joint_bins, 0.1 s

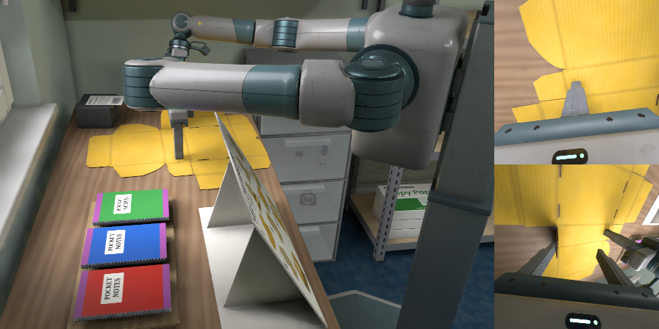R joints 75 22 -67 51 -79 89 -10, 750 -128 873, -15 52 -84, -54 67 51, 97. L joints 86 14 -103 84 -92 76 -71, 635 14 795, 0 0 -100, 63 -78 0, 0. Torso joints 658. Base. Camera -83 1063 1492, 37 -78 -50, -90 -44 3

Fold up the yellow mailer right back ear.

131 118 124 112 126 136 120 160 128 128 128 128 128 128 128 0 128 128 128 128
